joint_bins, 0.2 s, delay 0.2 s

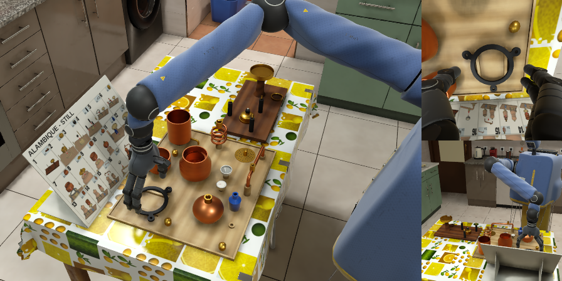R joints 106 -13 -113 78 -67 20 76, 704 327 71, 0 0 -100, -28 96 0, 132, tips 0 -78 177, 15 77 178, -15 77 178. Torso joints 581. Base. Camera -27 792 1046, 52 -53 -67, -71 -71 0

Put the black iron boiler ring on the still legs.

126 126 126 126 128 126 126 209 128 127 128 128 128 128 128 128 128 128 128 128 128
